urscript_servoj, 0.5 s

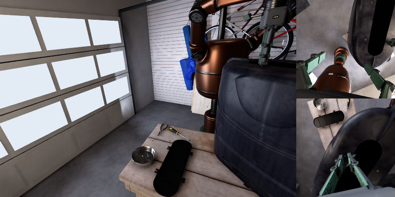R joints 129 54 -116 72 134 -90 160, 633 -268 1534, 0 0 -100, -79 62 0, 19. L joints 126 34 -66 67 123 -116 72, 510 -15 1671, 0 0 -100, 0 -100 0, 138. Torso joints 677. Camera 1146 -848 1656, -91 14 -38, 19 98 -10
servoj([2.2575, 0.9365, -2.0252, 1.2508, 2.3393, -1.5778, 2.7878]) # right
rq_move(220) # right
servoj([2.1950, 0.5867, -1.1464, 1.1677, 2.1431, -2.0163, 1.2600]) # left
rq_move(0) # left
set_torso([0.677])

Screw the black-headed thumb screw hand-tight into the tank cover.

servoj([2.1776, 0.9776, -1.8665, 1.2712, 2.2351, -1.6343, 2.1465]) # right
servoj([2.1951, 0.5860, -1.1464, 1.1666, 2.1428, -2.0166, 1.2596]) # left
